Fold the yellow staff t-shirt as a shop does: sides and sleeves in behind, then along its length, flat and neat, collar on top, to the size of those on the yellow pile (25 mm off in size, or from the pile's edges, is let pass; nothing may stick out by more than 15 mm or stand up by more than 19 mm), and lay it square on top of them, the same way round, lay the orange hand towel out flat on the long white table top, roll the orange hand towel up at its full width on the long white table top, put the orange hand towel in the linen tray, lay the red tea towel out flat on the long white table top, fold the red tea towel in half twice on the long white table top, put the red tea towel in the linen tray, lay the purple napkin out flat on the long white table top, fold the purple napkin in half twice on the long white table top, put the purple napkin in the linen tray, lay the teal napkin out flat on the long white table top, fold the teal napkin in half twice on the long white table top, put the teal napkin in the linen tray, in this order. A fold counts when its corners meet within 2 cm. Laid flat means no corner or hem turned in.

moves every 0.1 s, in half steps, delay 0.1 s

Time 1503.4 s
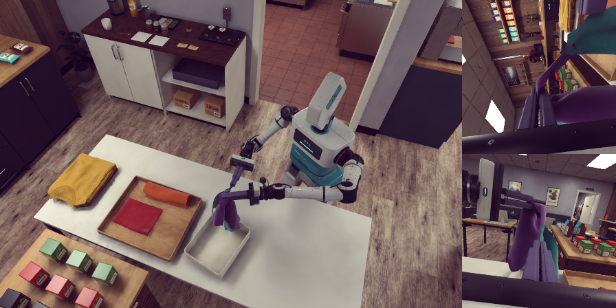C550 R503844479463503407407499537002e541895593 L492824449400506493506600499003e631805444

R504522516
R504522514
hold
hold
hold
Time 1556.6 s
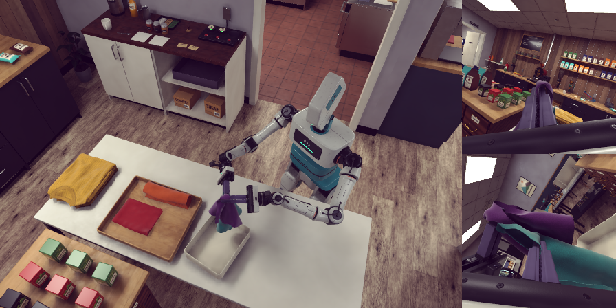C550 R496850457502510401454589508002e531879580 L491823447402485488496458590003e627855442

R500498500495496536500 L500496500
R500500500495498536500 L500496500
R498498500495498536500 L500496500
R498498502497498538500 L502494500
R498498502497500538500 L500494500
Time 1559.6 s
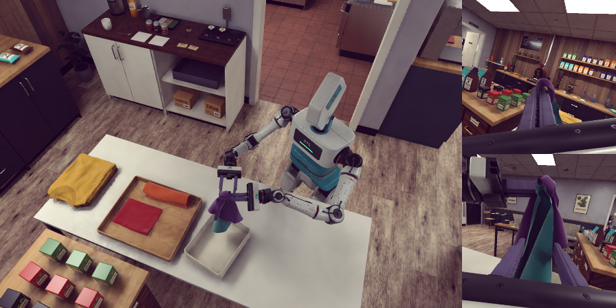C550 R497852471489499401401500511060e535890596 L491818447402485488496458590003e627851441

R505504530
hold
hold
hold
hold
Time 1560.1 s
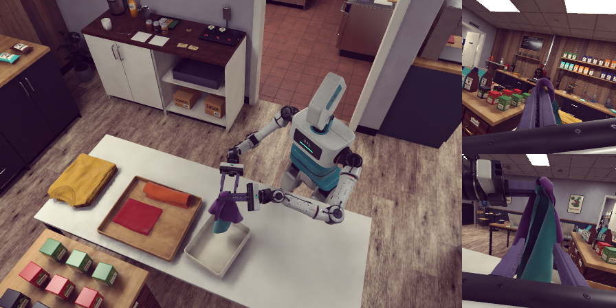C550 R498853475486498401401500514060e537892599 L491818447402485488496458590003e627851441

hold
hold
hold
L500500502
hold
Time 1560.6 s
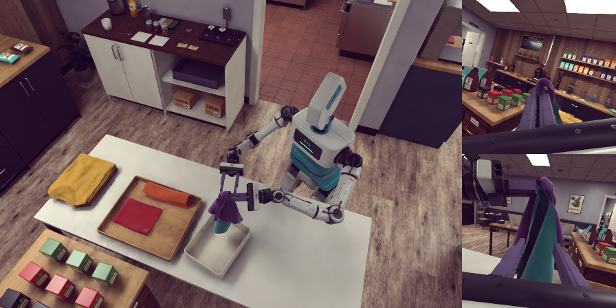C550 R498853475486498401401500514060e537892599 L491818447402485488496458590003e627852441

hold
hold
hold
hold
hold
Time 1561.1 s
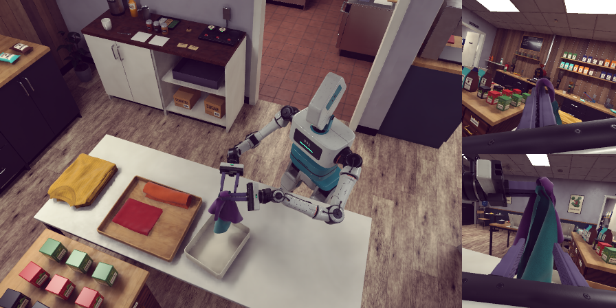C550 R498853475486498401401500514060e537892599 L491818447402485488496458590003e627852441

hold
hold
hold
hold
hold
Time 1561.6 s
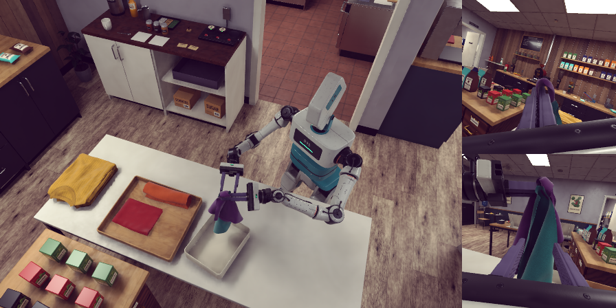C550 R498853475486498401401500514060e537892599 L491818447402485488496458590003e627852441

hold
hold
R504490490500498500492
R510480480500494500483
R512474478500492500500
R512476478500494500475
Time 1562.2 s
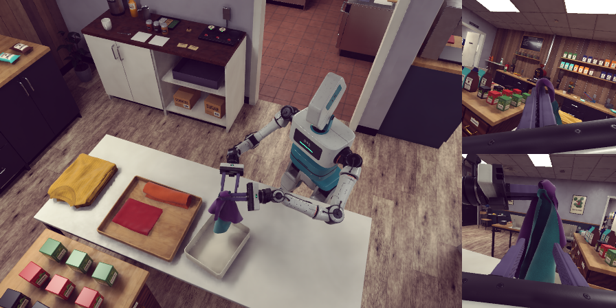C550 R499849471490498401401500510043e535889596 L491818447402485488495458590003e627852441

R512476478498494500500
R512476478498492500491
R512476480500492500500
R510476480500494502500
R506486476
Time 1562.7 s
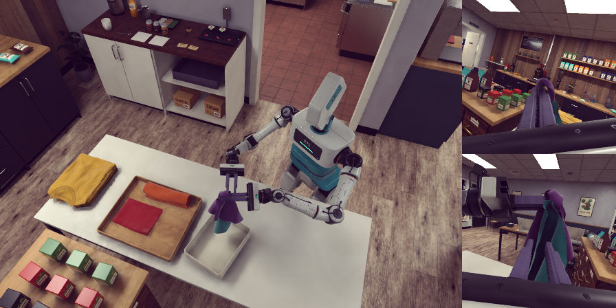C550 R502842465496497400400500504026e532885589 L491818447402485488496458590003e627852441

R502496472
R499500470
R499500470
R499500470
R500500472500500500503
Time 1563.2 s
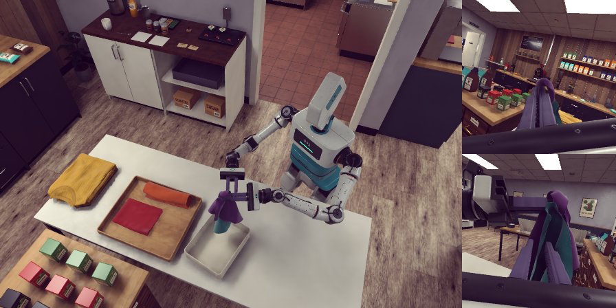C550 R502842457497497400400500503026e533882583 L491818447402485488496458590003e627852441

R500502472
R498500474
R500500484
R500500496500500500496
R500500500
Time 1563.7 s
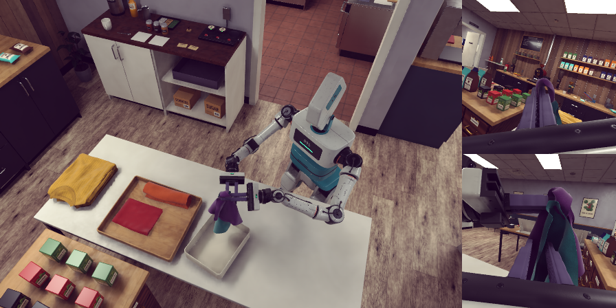C550 R502842452497497400400500503029e533880578 L491818447402485488496458590003e627852441

hold
R500500500500500500505
hold
hold
hold
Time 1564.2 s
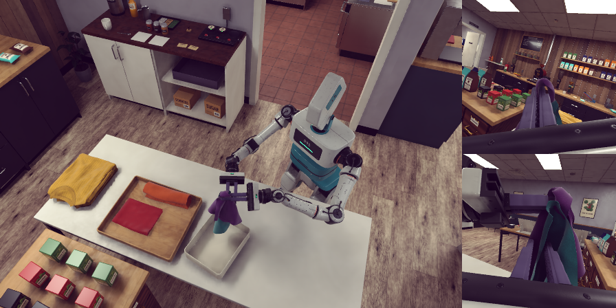C550 R502842452497497400400500503024e533880578 L491818447402485488496458590003e627852441

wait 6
R500500498500500500492
R500498496500500500485
R500498496
R498500498500500500488
R498500498
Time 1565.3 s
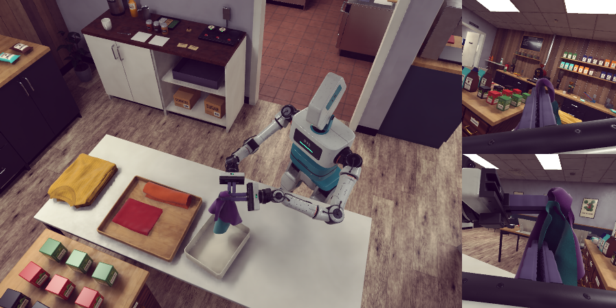C550 R502842451497497400400500503002e533880578 L491818447402485488496458590003e627852441

R498500496
hold
hold
hold
hold
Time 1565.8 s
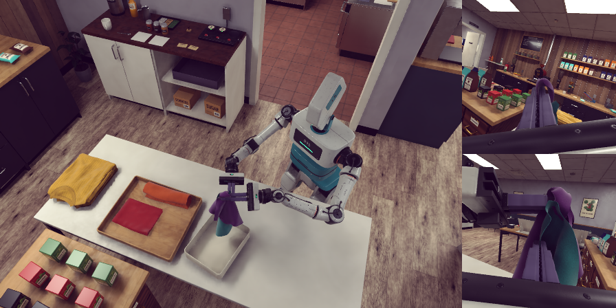C550 R502842451497497400400500503002e533880577 L491818447402485488496458590003e627852441

hold
hold
hold
hold
hold
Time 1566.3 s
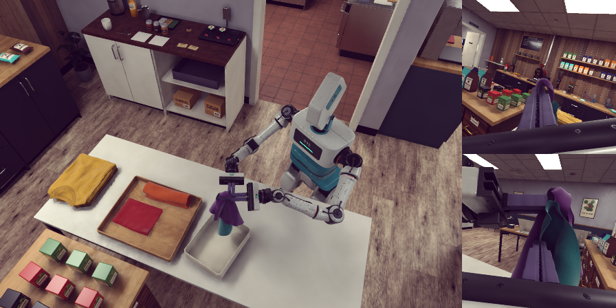C550 R502842451497497400400500503002e533880577 L491818447402485488496458590003e627852441

hold
hold
hold
hold
hold
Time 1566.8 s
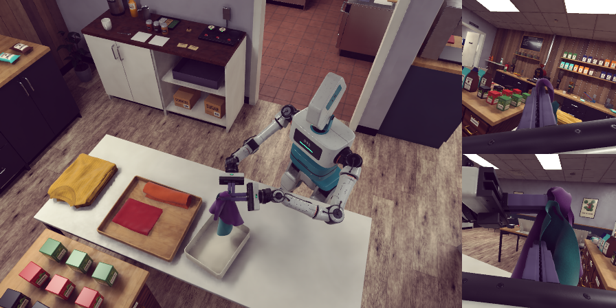C550 R502842451497497400400500503002e533880577 L491818447402485488496458590003e627852441

hold
hold
hold
hold
hold
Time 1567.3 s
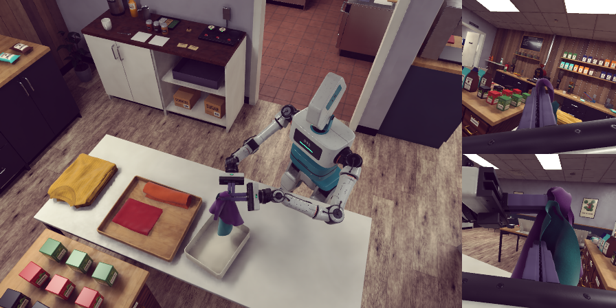C550 R502842451497497400400500503002e533880577 L491818447402485488496458590003e627852441

hold
hold
hold
hold
R500500500500500498500
R500500500502500484500
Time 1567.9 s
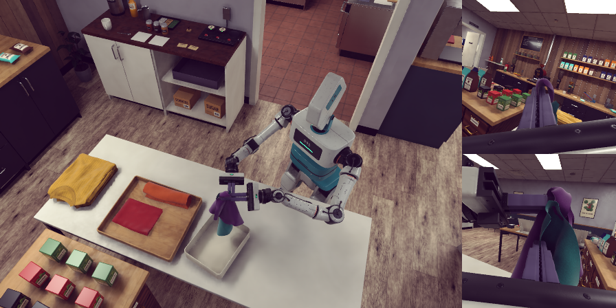C550 R502842451497497400400500503002e533880577 L491818447402485488496458590003e627852441

R498500502504500472500
R498498502505500466500
R498498502505500464500
R498498500505500466500
R498500500505500466500
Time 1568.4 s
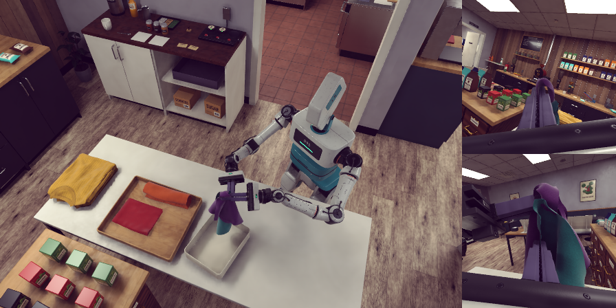C550 R501842451497502400405530504002e533879576 L491818447402485488496458590003e627852441

R498500500503500464500
R498498500503500466500
R498498500505500466500
R498500502505500466500
R498500502505500466500
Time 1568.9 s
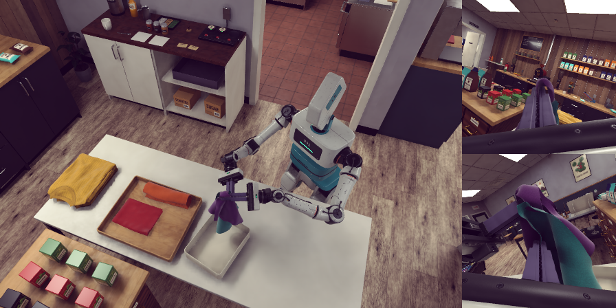C550 R501841451498507400420560506002e533877574 L491818447402485488496458590003e627852441

R496500500505500464500
R498500500505500464500
R498500500505502466500
R496500500505504466500
R498500502505504466500
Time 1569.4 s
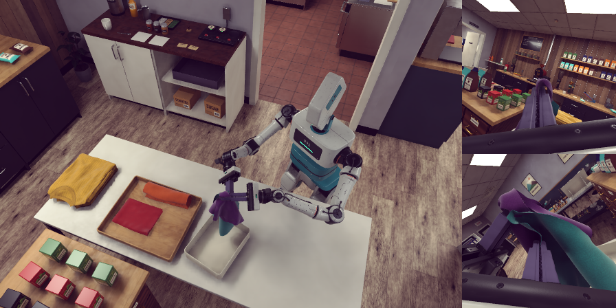C550 R500841451500512401444583510002e533875571 L491818447402485488496458590003e627852441

R498500502507504466500
R498500500507504466500
R498500500505504466500
R498500502505504466500
R498500502507504466500 L500498500
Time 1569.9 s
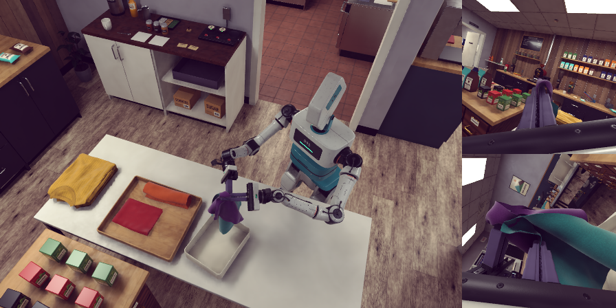C550 R500841452501517401474595516002e533873569 L491819447402485488495458590003e627852441

R498502500507504466500
R498502500507504466500
R498500502507504466500
R498502502507506466500
R498502500507508466500
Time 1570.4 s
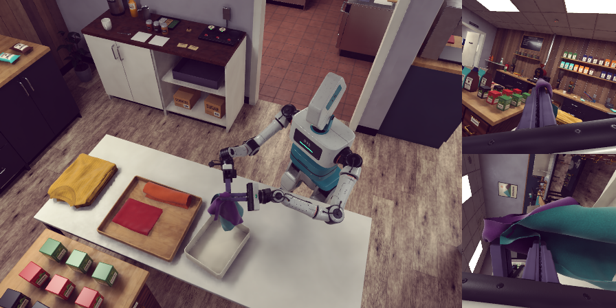C550 R499840452504522403507597522002e533870567 L491819447402486488495458591003e627852441

R498502500507508466500
R498502500507508470500
R498504500506506482500
hold
R500506500502500498500
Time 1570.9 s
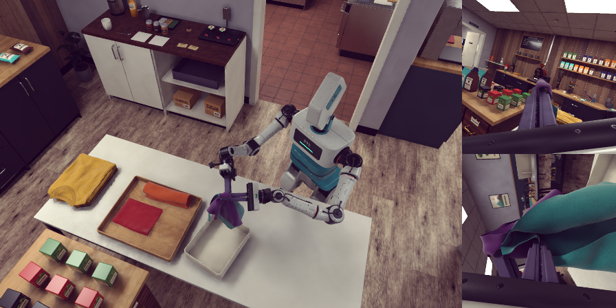C550 R499840452503525403528593525002e533868565 L491819447402486488495458591003e627852441

hold
hold
hold
hold
hold
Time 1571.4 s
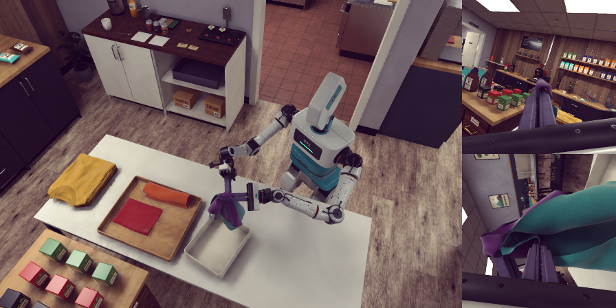C550 R499840452504525403529592525002e533868565 L491819447402486488495458591003e627852441

hold
hold
R498504502504504486500
R498504502508506472500
R498504500509508468500
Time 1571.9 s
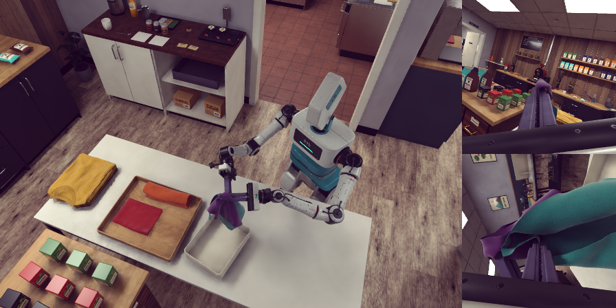C550 R499840452504527404539588527003e533868564 L491819447402486488495458591003e627852441

R498504500509508468500e496486496
R498504500507508466500e496486498
R496504500507508466500e498488494
R498504500509508466500
R500506500509508466500
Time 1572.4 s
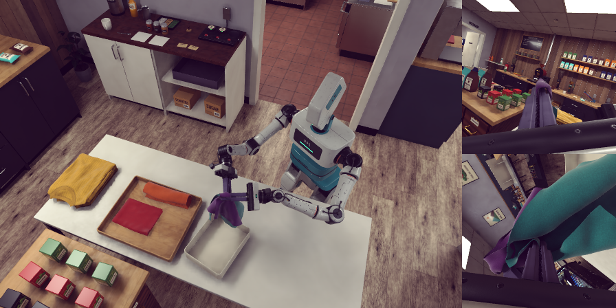C550 R498839452506532405566570528003e532864562 L491819447402486488495458591003e627852441

R498504500509510468500
R496504502509512468500
R496504502509512468500
R498506502509512468500
R498506500511512470500
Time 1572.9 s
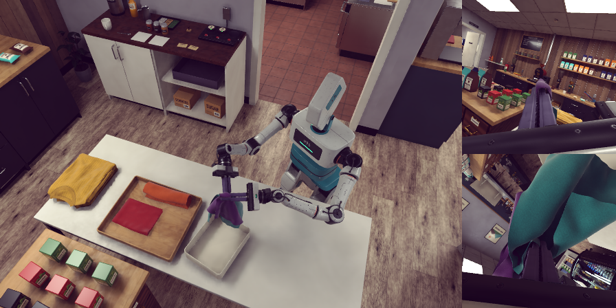C550 R497839452507536407587544524003e532861560 L491819447402486488495458591003e627852441

R496506500511512470500
R496506502509512468500
R496506502509512468500
R498508502511512468500
R498508502511514468500
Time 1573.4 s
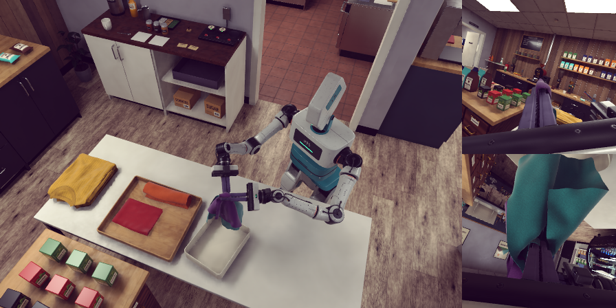C550 R497839453509541409598515516002e532857558 L491819447402486488495458591003e627852441

R498506502509514468500
R496508502509512470500
R496510500508506482500
R498510500
hold
